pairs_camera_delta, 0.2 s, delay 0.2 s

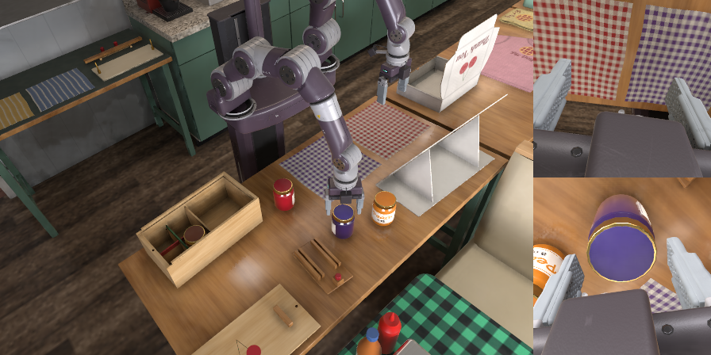R 240 99 1241, 10 69 72, -99 4 10, 83. L 425 -285 1350, 10 69 71, -79 49 -36, 94. Base. Camera 1092, -10 -69 -71

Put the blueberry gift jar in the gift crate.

R: position x=+1 y=+10 z=+9 rotation rx=-0.1 ry=+0.1 rz=+0.0 | L: position x=+0 y=+0 z=+0 rotation rx=+0.0 ry=+0.0 rz=+0.0
